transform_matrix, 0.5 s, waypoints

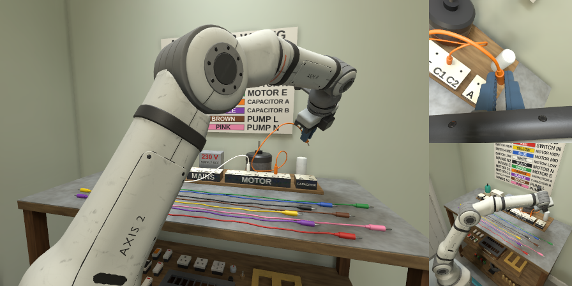R 662 -342 180, 71 9 -69, 52 -73 44, 10. Camera -55 -208 248, 97 22 -14, 22 -97 0
matrix: 0.467 0.520 0.715 0.662 0.672 -0.734 0.095 -0.342 0.574 0.436 -0.693 0.180; gripper: 0.010

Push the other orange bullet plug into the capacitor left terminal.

matrix: 0.498 0.580 0.644 0.670 0.453 -0.808 0.377 -0.339 0.739 0.104 -0.666 0.175; gripper: 0.000
